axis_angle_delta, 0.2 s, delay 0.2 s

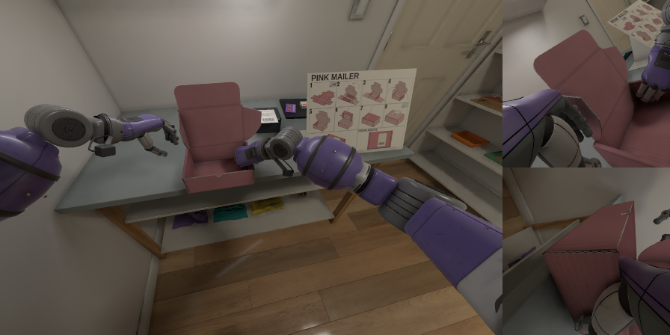R 639 -91 800, 69 -9 -72, 2 99 -11, 3, tips 15 35 124, 20 53 125, 4 53 124, -12 52 121. L 621 148 918, 24 -21 -95, -71 63 -32, 31, tips 15 -24 125, 21 -69 125, 4 -71 126, -12 -70 121. Base. Head -11 46. Camera 186 -15 1231, 69 -14 -72, -20 -98 0

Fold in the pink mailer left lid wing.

right position: 0.0 -0.2 -1.2; rotation: -0.72 0.62 0.32 0.5; gripper: 0.0; thumb: 0.5 3.3 -1.6; index: 0.0 -1.9 -0.9; middle: 0.1 -0.7 -0.4; ring: 0.0 -0.4 -0.2
left position: 0.2 0.3 0.0; rotation: 0.07 0.35 -0.94 1.0; gripper: 3.0; thumb: 0.0 0.0 0.0; index: 0.0 0.0 0.1; middle: 0.0 0.1 0.0; ring: 0.0 0.1 0.0
base: 0.0 0.0 0.0
